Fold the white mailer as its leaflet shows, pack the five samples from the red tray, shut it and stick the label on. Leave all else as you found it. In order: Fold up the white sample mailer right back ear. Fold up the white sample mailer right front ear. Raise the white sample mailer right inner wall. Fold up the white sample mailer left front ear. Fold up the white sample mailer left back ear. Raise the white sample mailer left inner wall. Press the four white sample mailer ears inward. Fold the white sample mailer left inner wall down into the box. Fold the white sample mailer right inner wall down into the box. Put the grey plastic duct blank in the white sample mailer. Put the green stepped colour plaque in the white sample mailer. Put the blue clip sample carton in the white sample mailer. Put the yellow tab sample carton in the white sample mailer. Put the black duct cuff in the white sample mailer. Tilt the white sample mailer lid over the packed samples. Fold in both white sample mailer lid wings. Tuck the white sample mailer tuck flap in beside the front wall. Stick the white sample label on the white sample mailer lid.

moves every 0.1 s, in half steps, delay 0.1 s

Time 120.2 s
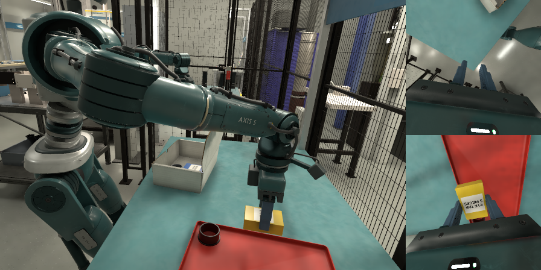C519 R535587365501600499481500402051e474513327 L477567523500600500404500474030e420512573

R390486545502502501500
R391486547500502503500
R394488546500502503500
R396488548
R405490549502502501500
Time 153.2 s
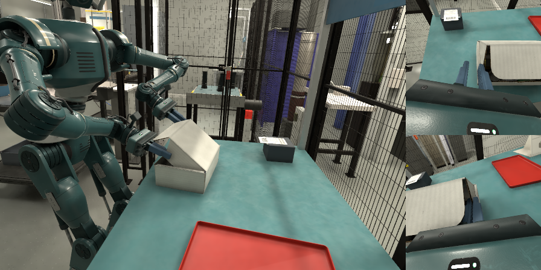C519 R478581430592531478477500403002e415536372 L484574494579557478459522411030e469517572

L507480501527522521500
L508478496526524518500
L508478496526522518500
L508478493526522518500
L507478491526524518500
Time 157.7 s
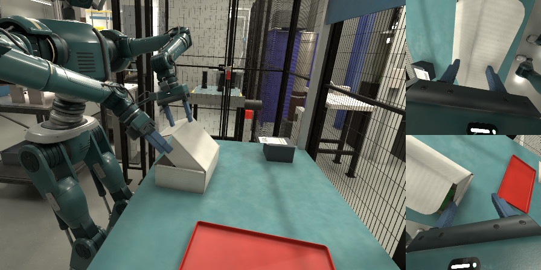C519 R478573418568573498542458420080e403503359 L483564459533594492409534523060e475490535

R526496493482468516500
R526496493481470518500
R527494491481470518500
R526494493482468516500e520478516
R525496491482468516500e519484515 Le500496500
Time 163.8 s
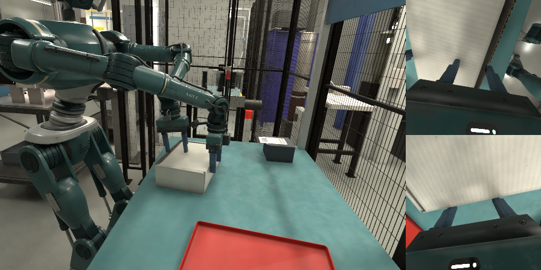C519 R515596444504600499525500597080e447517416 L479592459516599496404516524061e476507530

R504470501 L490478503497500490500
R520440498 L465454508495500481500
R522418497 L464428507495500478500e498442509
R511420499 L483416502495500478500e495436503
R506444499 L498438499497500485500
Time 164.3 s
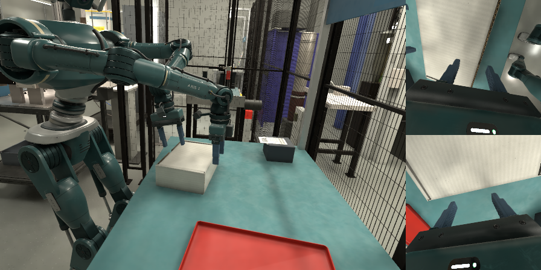C519 R517586444504600499524500597080e448512416 L475583461526596494407527524060e476501532

R501474498 L500472500499500492500
L500490500
R500498500 L498494499
hold
hold
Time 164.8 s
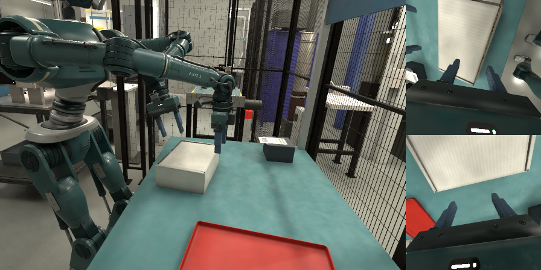C519 R518578443504600499524500597080e448507415 L475575460533594492409534523060e475494532

R500500500
hold
R498498499502502501460 L508502503498500499468
R489496494503514502460 L540502524493502487500
R482494488505528504460 L578502547489506476500
R477494487505536504460 L598500560485506470500
R477494487506536505460e490482464 L601500560484506469500e494504587
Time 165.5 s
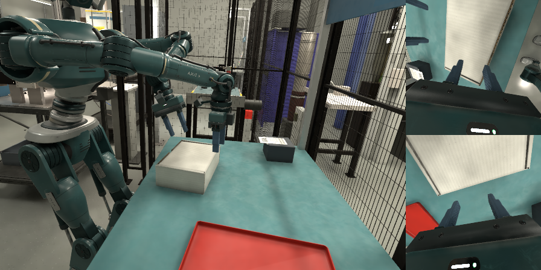C519 R516577442502600501534499594060e447506412 L483575465541590487413543523042e476494539

R476494486508536503460 L601502560484506469500
R477492484508536503460 L601502560486508469500
R474492484506536505466 L600502561486508469500
R476492486506536505500 L599500558484506469500
R476492486506536505500 L601502560484506469500
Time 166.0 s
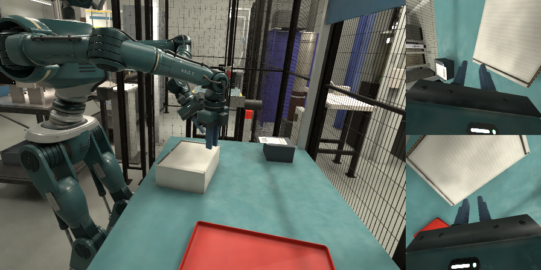C519 R509576439500600506562495578015e444502402 L510575479562573472429567520028e474498561

R476494486508536506500 L601500560485506468500e477542561
R476494486508536506500e484484469 L601500560485508468500e473544553
R477494484506536505500 L602500561485508468500
R477492484506536505500 L602500561484506469500
R476494486506534505500 L598500560484506469500
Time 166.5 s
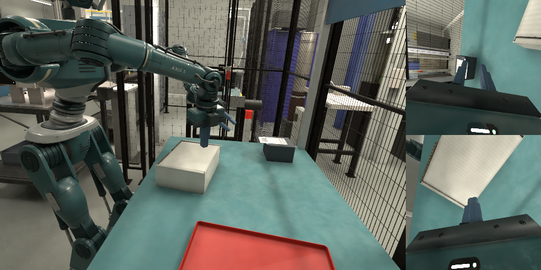C519 R502574434500599513586494550000e438499391 L539575496577546457454588512028e467514578

R480494487505530504500 L584500552487506472500
R483494489505526504500 L574500546489506476500
R485496490505524504500 L563498537489504481500
R482494488506528502500 L543502526494502488500
R477494487508532503500 L517502511497500495500
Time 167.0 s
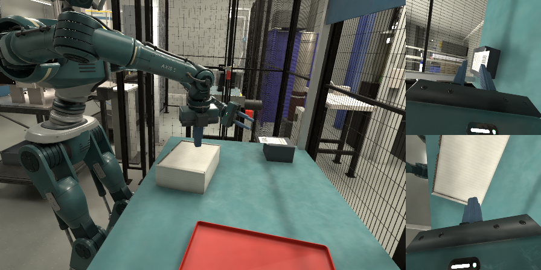C519 R498572431501598518596495526000e433497384 L559576507582525449473596503028e461532580

R476492486506534505500e477488471
R476492486506536505500e477484474 L500496497
R477492487506536505500e474482474
R476496486506536505500
R478494485506534505500
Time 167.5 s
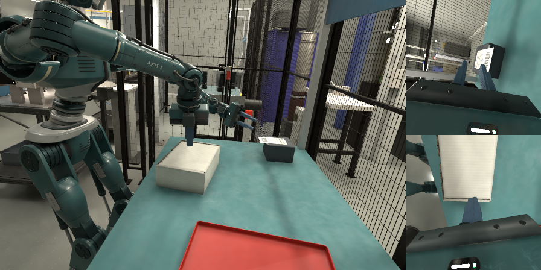C519 R491570428504597523600497494000e427493377 L560576507582523449474597502028e461533580

R478494485506532505500
R486494492503520502500
R492498497502510501500
hold
hold
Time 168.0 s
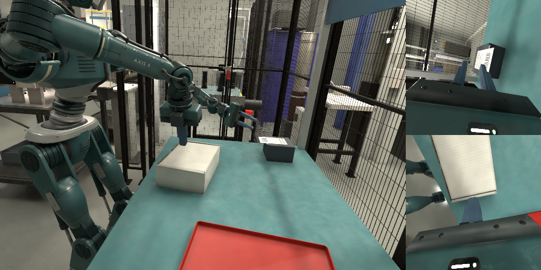C519 R487569425506597525597500474000e423493373 L560576507583523449474597502028e461533580

R500500500500500500500
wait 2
L504534501
L512566502e486566469
L514578501e486574456
L522560497e499548450
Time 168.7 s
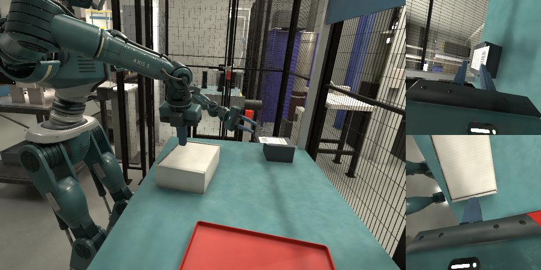C519 R487569425506597525597500474000e423493373 L561582507582523448474597502028e459540577

L526540490e517516450
L532518482
L529504482
L524500486
L513500493
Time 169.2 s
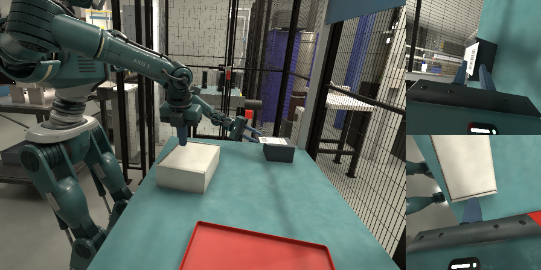C519 R487569425506597525597500474000e423493373 L568591504583523449474597502028e464544563

L507500498
hold
L500500500
L500500500500500500472
hold
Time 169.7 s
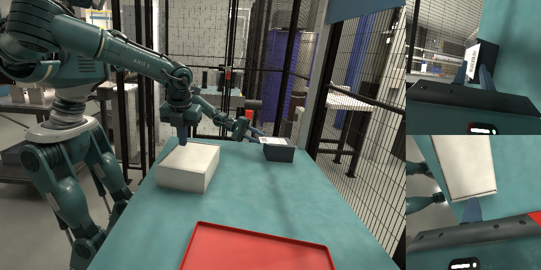C519 R487569425506597525597500474000e423493373 L570591503583523449474597502028e465543562

hold
hold
hold
hold
L499512502
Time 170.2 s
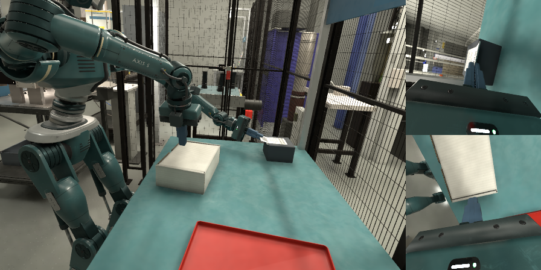C519 R487569425507597525597500474000e423493373 L570589503583522449476597502000e465543562

L496496502
L495478503
L493462505
L496456505
L496462502e488502521
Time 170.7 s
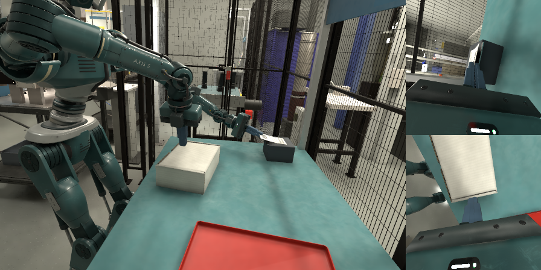C519 R487569425506597525597500474000e423493373 L569584504583523449474597502000e462544568

L497464500e503476522
L494450501e516442531
L493434502e523416536
L493442505
L496466505
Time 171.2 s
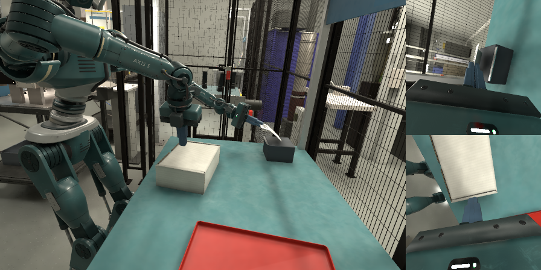C519 R487569425506597525597500474000e423493373 L568571504583523449475597502000e465530575

L498488503
L498496499
hold
hold
hold
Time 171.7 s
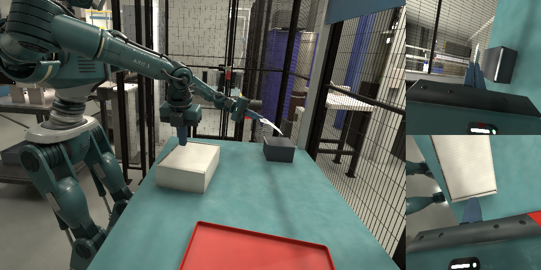C519 R487569425506597525597500474000e423493373 L567568505583523449474597502000e465528576

hold
L463500473500502500500
L423504446500504500500
L400506433500506500500
L403508436500506500500
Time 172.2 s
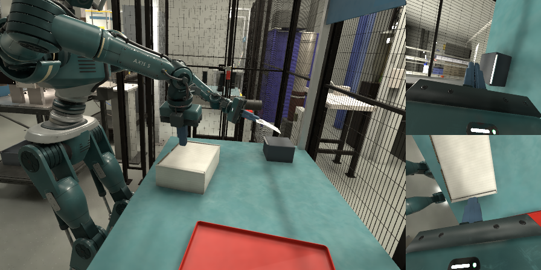C519 R487569425506597525597500474000e423493373 L559569500582523447474597503000e465525577

L403508433500506500500e502490501
L403508433500506500500e505494494
L404506434500506500500e506502489
L404506434500506500500e507508485
L404508434500506500500e509516476
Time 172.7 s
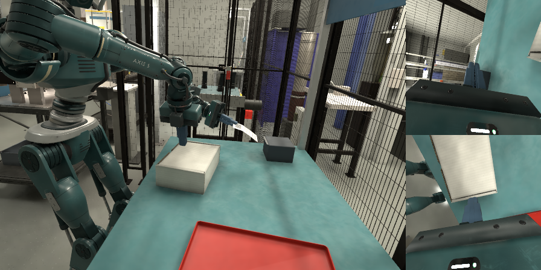C519 R487569425506597525597500474000e423493373 L531571482579524443474597505000e466524577

L404506434498506499500e510520472
L403508436500506500500
L401508434500508500500
L404506434
L403506433499506502500e511532445
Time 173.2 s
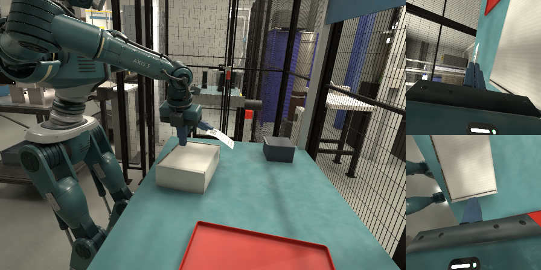C519 R487569425506597525597500474000e423493373 L508572468576523439475597506000e468528570

L409506438499506502500e509530441
L420506444500506500500e506528444
L446504462
L474502482500502500500
R500500500 L489502494
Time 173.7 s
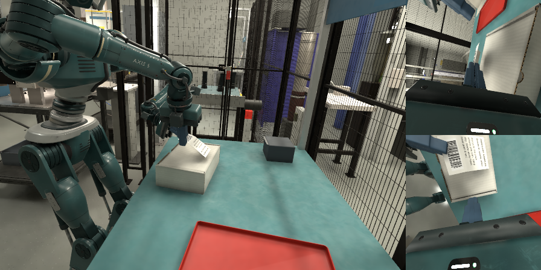C519 R487569425506597525597500474000e423493373 L486574453573524436475597507000e469537556

hold
hold
hold
R521518535 L494518498
R542536569e558516559 L487538497
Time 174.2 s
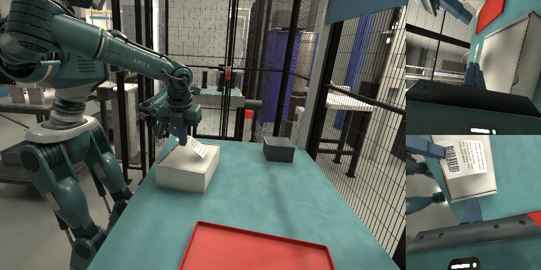C519 R488569426506597525597500474000e424493375 L485574453573524435475597507000e469538555

R554546589 L484548500
R553546585 L488544503
R541558568 L490540503
R527570547 L492534501
R514564524 L494522501
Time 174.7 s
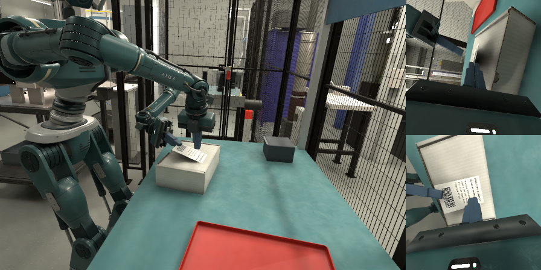C519 R500583445506597525597501475000e439504392 L482585453573524436475597507000e466545554

R504542508e507522513
R501522498e502508504
Re500502503
R501510498 Le504496498
hold
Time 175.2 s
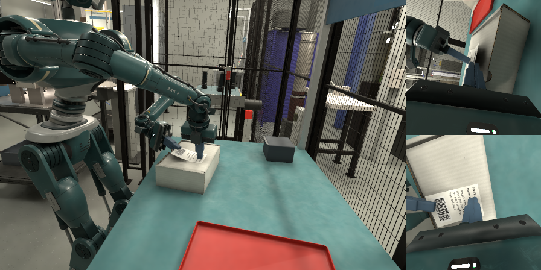C519 R501590448507596525597500474000e440506394 L481587453573523435475597507000e466545554

hold
hold
L500494500
L500490500500500500514
L498488503500500500509
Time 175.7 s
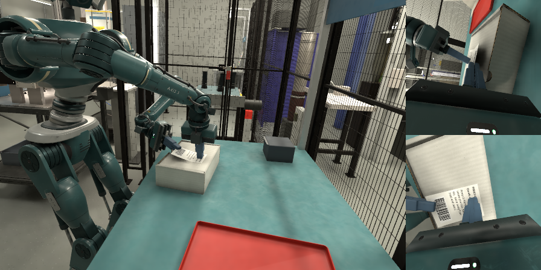C519 R501590448506597525597500474000e440506394 L481587453573523436475597507000e466544553

L491490508
L484490518
R500506500 L473488524
R498486499 L460478535e496496528
R492466501 L451470543e495492532
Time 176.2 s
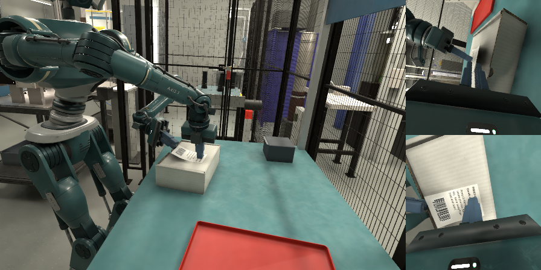C519 R501590447507597525597500474000e440506394 L477584456573524435475597507008e466544557

R464464510 L446458546e494490536
R436486516 L447452545498500499527e493492535
R449510513 L449452541e495492532
R479522504 L457454538
R500530500 L475472521
